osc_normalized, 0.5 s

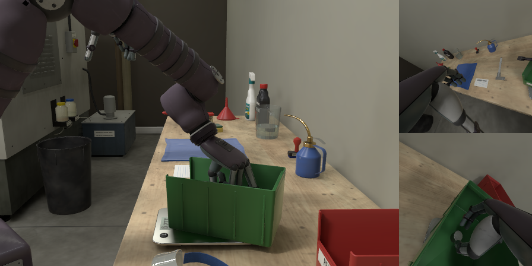R 551 -421 72, 0 0 -100, 38 -92 0, 34, tips 15 18 139, 24 66 140, 7 67 140, -9 32 70, -22 32 62. L 486 -66 387, 0 0 -100, -100 0 0, 114, tips 15 24 137, 21 -109 141, 4 -109 141, -13 -110 136, -28 -111 118. Camera -44 -901 411, 70 68 -23, 69 -72 0

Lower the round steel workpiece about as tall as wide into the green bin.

[-0.007, 0.020, 0.633, 0.000, 0.000, 0.000, 0.40, 0.000, 0.000, 0.000, 0.000, 0.000, 0.000, 0.000, 0.000, 0.000, 0.000, 0.000, 0.000, 0.001, -0.006, 0.003, 0.000, 0.000, 0.000, 0.000, 0.000, 0.000, -1.00, 0.000, 0.000, 0.000, 0.000, 0.000, 0.000, 0.000, 0.000, 0.000, 0.000, 0.000, 0.000, 0.000, 0.000, 0.000]
